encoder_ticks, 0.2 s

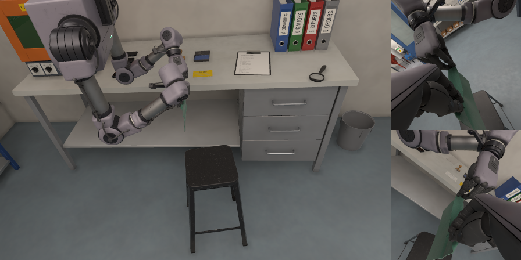R joints -3 -1 126 -142 111 118, 309 -67 1101, 0 0 -100, 17 99 0, 0, tips 13 40 125, 21 51 126, 5 50 126, -12 43 56, -28 40 51. L joints -3 -1 126 -141 111 118, 310 64 1102, 0 -1 -100, -18 98 -1, 0, tips 14 -39 126, 21 -51 126, 5 -49 125, -12 -43 55, -28 -40 51. Torso joints 643. Base. Camera 372 -997 1773, 0 74 -67, 99 -8 -9
2015,2036,3481,434,3311,3387,0,13,40,125,21,51,126,5,50,126,-12,43,56,-28,40,51,2014,2037,3481,439,3306,3391,0,14,-39,126,21,-51,126,5,-49,125,-12,-43,55,-28,-40,51,643,0,0,2048

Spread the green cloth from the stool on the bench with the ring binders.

2016,2035,3480,433,3312,3387,0,20,78,106,19,33,117,5,33,115,-12,43,56,-27,40,51,2016,2038,3481,439,3307,3393,0,20,-79,105,19,-31,116,5,-33,115,-12,-43,55,-27,-40,51,643,14,12,2100
